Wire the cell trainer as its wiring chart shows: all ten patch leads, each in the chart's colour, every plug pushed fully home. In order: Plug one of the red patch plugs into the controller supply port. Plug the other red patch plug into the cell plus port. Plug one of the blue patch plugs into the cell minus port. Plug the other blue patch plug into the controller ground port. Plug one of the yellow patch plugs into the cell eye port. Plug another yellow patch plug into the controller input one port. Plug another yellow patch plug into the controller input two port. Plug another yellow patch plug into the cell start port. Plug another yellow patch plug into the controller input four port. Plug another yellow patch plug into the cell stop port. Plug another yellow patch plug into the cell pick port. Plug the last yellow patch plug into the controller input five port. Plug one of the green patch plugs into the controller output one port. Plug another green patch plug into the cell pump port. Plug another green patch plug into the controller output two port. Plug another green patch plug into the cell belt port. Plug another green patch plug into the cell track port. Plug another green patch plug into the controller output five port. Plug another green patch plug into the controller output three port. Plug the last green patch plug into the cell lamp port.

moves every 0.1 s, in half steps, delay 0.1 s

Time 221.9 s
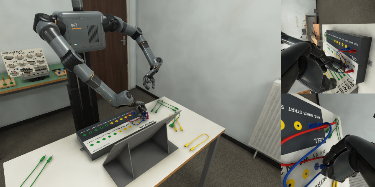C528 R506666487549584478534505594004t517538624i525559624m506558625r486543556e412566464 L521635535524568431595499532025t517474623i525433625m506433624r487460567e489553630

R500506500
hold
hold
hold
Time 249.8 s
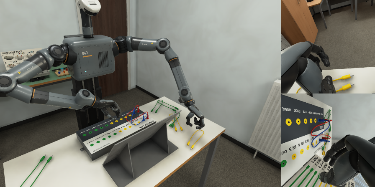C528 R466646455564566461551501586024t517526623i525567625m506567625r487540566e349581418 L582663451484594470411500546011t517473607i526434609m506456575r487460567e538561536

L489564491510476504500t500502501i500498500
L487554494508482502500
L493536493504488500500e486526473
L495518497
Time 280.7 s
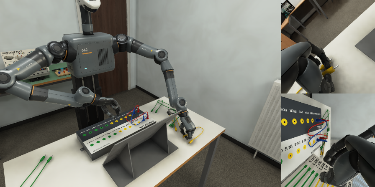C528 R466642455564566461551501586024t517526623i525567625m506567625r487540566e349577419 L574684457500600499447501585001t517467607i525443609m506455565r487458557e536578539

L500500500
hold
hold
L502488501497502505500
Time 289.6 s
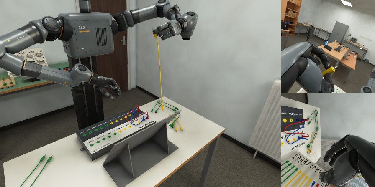C528 R466610455564566461551501586024t517526623i525567625m506567625r487540566e349545418 L514528452411546496505520598001t517467607i525444608m506455565r487458557e535503561

L450492471500506500500
L448492470500506500500
L451494470500506500500
L457496471500506500500
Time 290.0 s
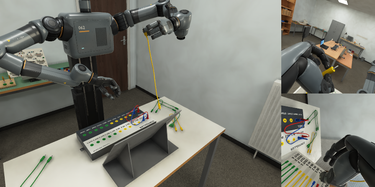C528 R466610455564566461551501586024t517526623i525567625m506567625r487540566e349545418 L503526446411545500510519598001t517467607i525444608m506455565r487458557e536502555

L463498477
L473500483498502499500
L481500488
L491500495499502502500
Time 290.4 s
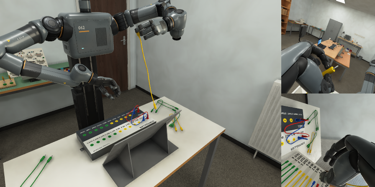C528 R466610454564566461551501586024t517526623i525567625m506567625r487540566e349545418 L496526441411546503513520597001t517467607i525444608m506455565r487458557e536502549

hold
hold
hold
hold
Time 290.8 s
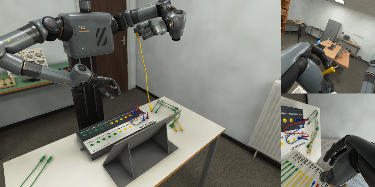C528 R466610455564566461551501586024t517526623i525567625m506567625r487540566e349545418 L495526441411545503514520597001t517467607i525444608m506455565r487458557e536502548

hold
hold
hold
hold
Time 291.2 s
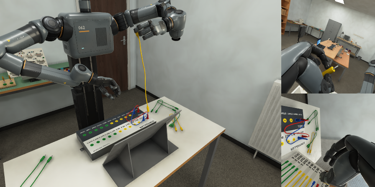C528 R466610455564566461551501586024t517526623i525567625m506567625r487540566e349545418 L495526441411545503514520597001t517467607i525444608m506455565r487458557e536502548

hold
hold
hold
hold
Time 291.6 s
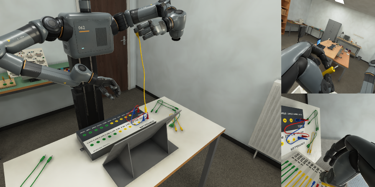C528 R466610455564566461551501586024t517526623i525567625m506567625r487540566e349545418 L496526441411545503513520597001t517467607i525444608m506455565r487458557e536502548

hold
hold
hold
hold
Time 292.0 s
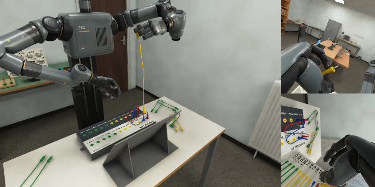C528 R466610455564566461551501586024t517526623i525567625m506567625r487540566e349545418 L496526441411545503513520597001t517467607i525444608m506455565r487458557e536502548

hold
hold
hold
hold
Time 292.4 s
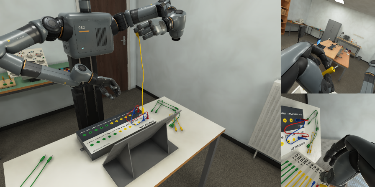C528 R466610455564566461551501586024t517526623i525567625m506567625r487540566e349545418 L495526441411545503513520597001t517467607i525444608m506455565r487458557e536502548

hold
hold
hold
hold
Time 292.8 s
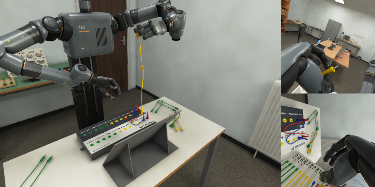C528 R466610455564566461551501586024t517526623i525567625m506567625r487540566e349545418 L495526441411545503514520597001t517467607i525444608m506455565r487458557e536502548

hold
hold
hold
hold
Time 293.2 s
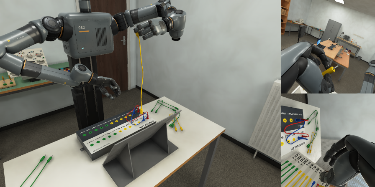C528 R466610455564566461551501586024t517526623i525567625m506567625r487540566e349545418 L495526441411545503514520597001t517467607i525444608m506455565r487458557e536502548

hold
hold
hold
hold
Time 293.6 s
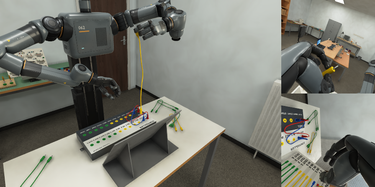C528 R466610455564566461551501586024t517526623i525567625m506567625r487540566e349545418 L495526441411545503514520597001t517467607i525444608m506455565r487458557e536502548

hold
hold
hold
hold
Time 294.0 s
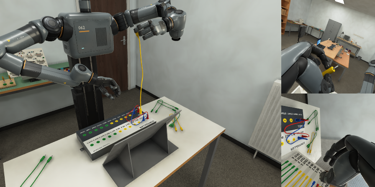C528 R466610455564566461551501586024t517526623i525567625m506567625r487540566e349545418 L495526441411545503514520597001t517467607i525444608m506455565r487458557e536502548

hold
hold
hold
hold
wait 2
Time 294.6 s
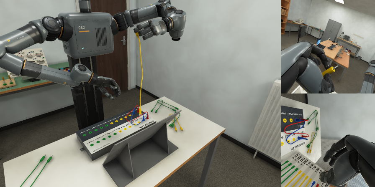C528 R466610455564566461551501586024t517526623i525567625m506567625r487540566e349545418 L495526441411545503514520597001t517467607i525444608m506455565r487458557e536502548

hold
R507506493500498500500t500498500i500502500m500503500
R518514483500496500500t500494500i501506500m500506500
R528520473500494500500
R537522466500492500500
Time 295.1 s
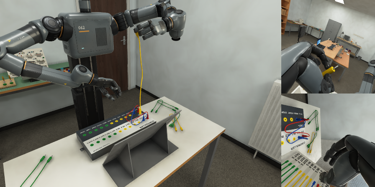C528 R467612453565566462550501587029t517524624i526569625m506570625r487540566e351546418 L495526441411545503514520597001t517467607i525444608m506455565r487458557e536502548

R543522465498492499500
R546520467498492499500
R545518469500492500500
R546516472500492500500
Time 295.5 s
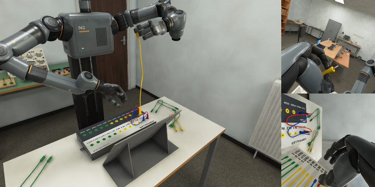C528 R476617446567566466545502590036t517521623i526573625m506573625r487540566e359548415 L496526441411545503513520597001t517467607i525444608m506455565r487458557e536502548

R545512473500490500500
R545510473500490500500
R548508471500492500500
R550504472
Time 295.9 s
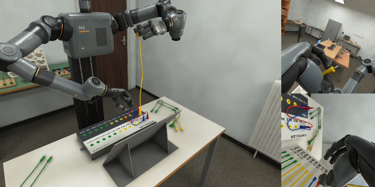C528 R487620440569566470538501592036t517521623i526573625m506573625r487540566e370548412 L495526441411545503513520597001t517467607i525444608m506455565r487458557e536502548

R547502477500498500500
R540500485
R530498490
R520498494 L497498501
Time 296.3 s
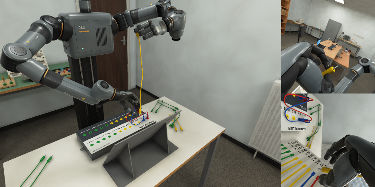C528 R497620435570566472536501593036t517521623i526573625m506573625r487540566e380548411 L496526441411545503513520597001t517467607i525444608m506455565r487458557e536502548

R511498497
R503500499
hold
hold
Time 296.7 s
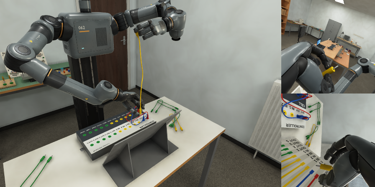C528 R500620434570566472536501593036t517521623i526573625m506573625r487540566e383548411 L495526441411545503513520597001t517467607i525444608m506455565r487458557e536502548

hold
hold
hold
hold
hold
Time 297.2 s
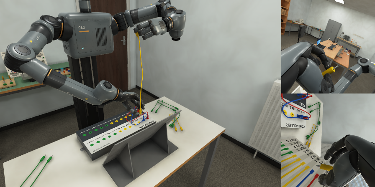C528 R500620434570566472536501593036t517521623i526573625m506573625r487540566e383548411 L495526441411545503514520597001t517467607i525444608m506455565r487458557e536502548

hold
Rt500505500i500496500m500496500
Rt500506500i500495500m500495500
Ri500495500m500495500
Rt500504500i500495500m500495500
Rt500504500i500495500m500495500
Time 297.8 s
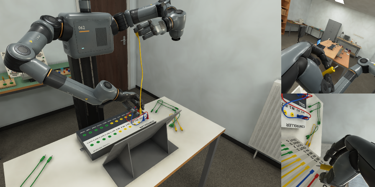C528 R500620434570566472536501593026t517526623i525569625m506568625r487540566e383548411 L495526441411545503514520597001t517467607i525444608m506455565r487458557e536502548

Ri500495500m500495500
Rt500504500i500495500m500495500
Rt500504500i500495500m500495500
Rt500504500i500495500m500495500
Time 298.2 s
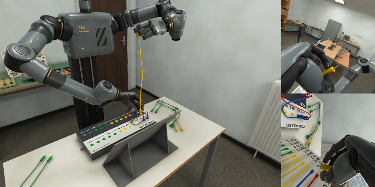C528 R500620434570566472536501593016t517530624i525563625m506562625r487540566e383548411 L495526441411545503514520597001t517467607i525444608m506455565r487458557e536502548

Rt500504500i499495500m500495500
Rt500504500i499494500m500495500
Rt500499500i499494500m500499500
Rt500504499i500497499m500497499
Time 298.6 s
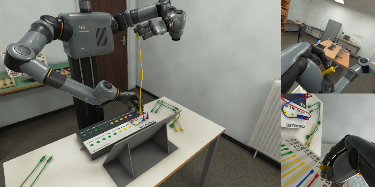C528 R500620434570566472536501593008t517533624i524557625m506557625r487540566e383548411 L495526441411545503514520597001t517467607i525444608m506455565r487458557e536502548

Rt501510498i500495498m500495498r500500498
Rt501512497m500494498r500500497
hold
Ri500495498r500500497
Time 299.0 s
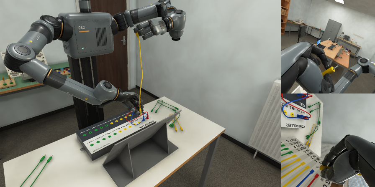C528 R500620434570566472536501593006t517533624i524555625m506556625r487541565e383548411 L495526441411545503514520597001t517467607i525444608m506455565r487458557e536502548

Rr500500497
hold
Rr500500497
hold
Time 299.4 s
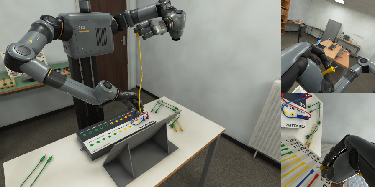C528 R500620434570566472536501593005t517534624i524555625m506556625r487541561e383548411 L495526441411545503514520597001t517467607i525444608m506455565r487458557e536502548

hold
Rr500501498
hold
R497498501 L505504503499502497500
R491494504r500501499 L518512509494506491500
R482488506 L533522518487508487500
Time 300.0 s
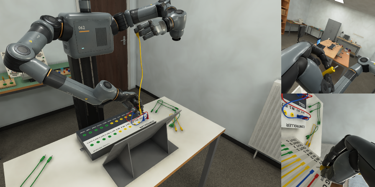C528 R499620434570566472536501593005t517534624i524555625m506556625r487542558e383548411 L496527441412547504515521597001t517467607i525444608m506455565r487458557e536502548

R477482507500502500500 L546530524483512482500e501506506
R476478509 L553534528480516479500
R475478510500502500500 L550538529480518479500
R475478510 L550542526480516479500
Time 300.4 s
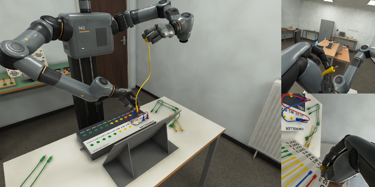C528 R494616435570566471537501593005t517534624i524555625m506556625r486542557e378545410 L507534447419559505528531591001t517467607i525444608m506455565r487458557e536504549

R478478510500502500500 L545546523480516479500
R480476509 L539548521480516479500
R481476512500502500500 L534550521479516477500
R482476510 L532552520479516477500
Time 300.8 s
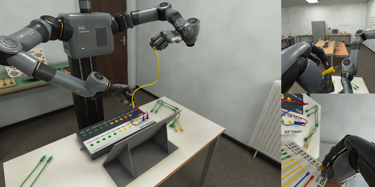C528 R490611437569566470538502592005t517534624i524555625m506556625r486542557e373541410 L517545452430572503544538582001t517467607i525444608m506455565r487458557e537508549

R483476508500502500500 L533554518478514479500
R485472509502502501500 L532556517475514480500
R486468508502502501500 L532560517475512480500
R490466508500504500500 L529564518477512481500e504518505
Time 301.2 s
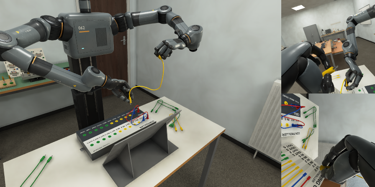C528 R486605439569566469540501592005t517534624i524555625m506556625r487542557e369536410 L524558455443582496558544568001t517467607i525444608m506455565r487458557e538512550

R494466510 L526566516475512483500
R493468512500502500500 L522570514474512482500
R494468510500504500500 L517572510474512482500
R495466509 L511572509475512480500
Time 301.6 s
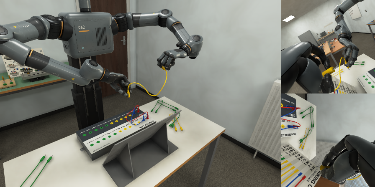C528 R484598442568566468542501591005t517534624i524555625m506556625r486542557e367530410 L530573458454587484570547554001t517467607i525444608m506455565r487458557e539517551

R498466508500504500500 L501572506475510480500
R498466508 L494574501475506480500
R496466507500502500500 L488574497475504480500e499524509
R496466507500504500500 L483574494475504480500
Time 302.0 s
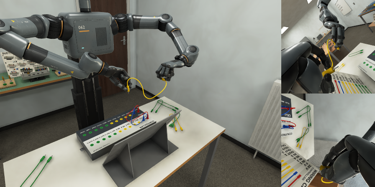C528 R484591443567566466544501590005t517534624i524555625m506556625r486542557e366524410 L531590458465589470580545540001t517467607i525444608m506455565r487458557e540524553

R496466510 L479576492477504481500
R498470508500504500500 L477576491478504479500
R499470506 L477574488478504479500
R501468506500502500500 L473574486476504478500
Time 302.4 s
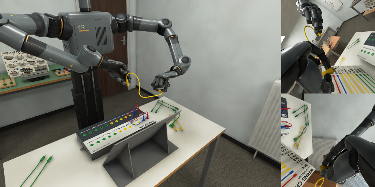C528 R483584445566566464547501588005t517534624i524555625m506556625r486542557e366518411 L527606456477587455588538530001t517467607i525444608m506455565r487458557e539531554

R500466504500504500500 L468570487477502476500
R500464504 L462564486478500475500
R500466504500502500500 L457560483480498471500
R501466506500502500500 L450556481483498471500
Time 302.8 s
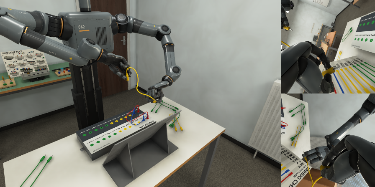C528 R483576446565566463549501587005t517534624i524555625m506556625r486542557e365511412 L520622452492581442594526523001t517467607i525444608m506455565r487458557e538541555

R501466506500504500500 L446552481484498469500
R501468506 L444546480486498470500
R502472504500502500500 L450538481487498476500
R503476502 L458528484489498479500
